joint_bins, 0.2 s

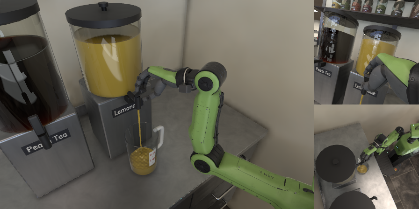R joints 86 -22 92 -108 21, 598 67 387, 42 43 -80, 88 3 48, 23, tips 15 28 124, 21 65 125, 3 66 125, -12 66 121. Torso joints 558. Camera 159 332 741, 63 -47 -62, -59 -81 0

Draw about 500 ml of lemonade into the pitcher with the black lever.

128 128 128 128 128 21 128 128 128 128 129 128 128 127 128 128 128 128 128
